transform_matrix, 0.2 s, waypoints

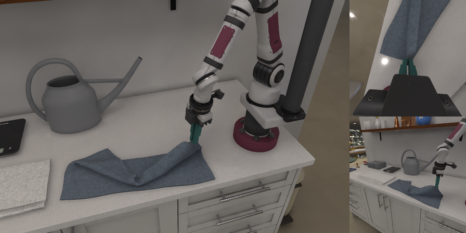R 279 59 1026, 5 -14 -99, 32 -94 15, 4. Camera 526 699 1628, -22 -77 -60, -96 28 -1
matrix: 0.946 0.321 0.051 0.279 0.325 -0.935 -0.139 0.059 0.003 0.148 -0.989 1.026; gripper: 0.004

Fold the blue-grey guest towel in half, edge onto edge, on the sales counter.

matrix: 0.980 0.196 0.032 0.258 0.199 -0.965 -0.172 0.098 -0.003 0.175 -0.985 0.999; gripper: 0.001
